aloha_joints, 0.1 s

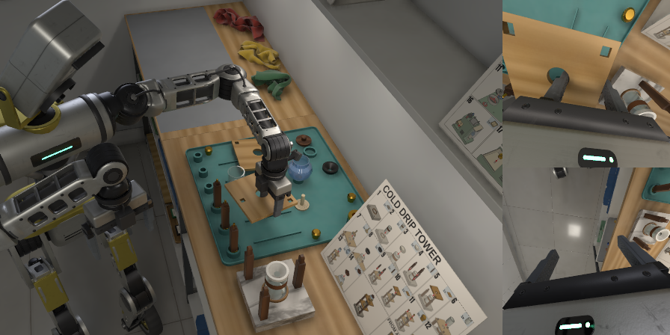R joints 105 11 -75 86 -76 109 -101, 403 5 361, 0 0 -100, 0 100 0, 110. L joints 51 83 -54 103 85 -88 -82, 377 443 148, 0 0 -100, 99 -17 0, 62. Torso joints 436. Base. Camera 1059 -234 1205, -54 48 -69, 63 77 4
[0.895, 1.450, -0.945, 1.794, 1.491, -1.544, -1.423, 0.56, 1.836, 0.186, -1.301, 1.494, -1.322, 1.899, -1.756, 1.00, 0.436, 0.000, 0.000, 0.000]

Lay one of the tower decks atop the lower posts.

[0.911, 1.444, -0.926, 1.803, 1.497, -1.578, -1.244, 0.39, 1.836, 0.186, -1.301, 1.494, -1.322, 1.899, -1.756, 1.00, 0.436, 0.000, 0.000, 0.000]
